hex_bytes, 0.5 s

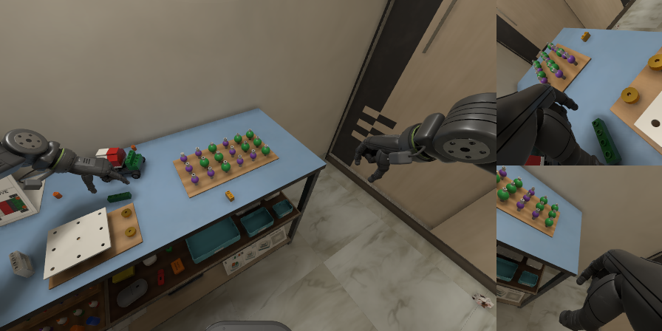R 270 321 299, 1 100 0, -17 1 98, 26, tips 13 13 105, 13 66 105, 5 37 62, -8 33 56, -18 33 50. L -419 458 357, -1 100 3, -93 0 -37, 54, tips 12 6 104, 13 -84 105, 5 -37 62, -8 -34 55, -18 -33 50. Base. Head 0 46. Camera 526, 0 72 70, 100 0 0

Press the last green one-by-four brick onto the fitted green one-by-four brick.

800800800800800800AE48008008008008008008008008008008008008008008007FF80384D7FF82789C53E800800800800800800800800800800800800800800800800800800800800
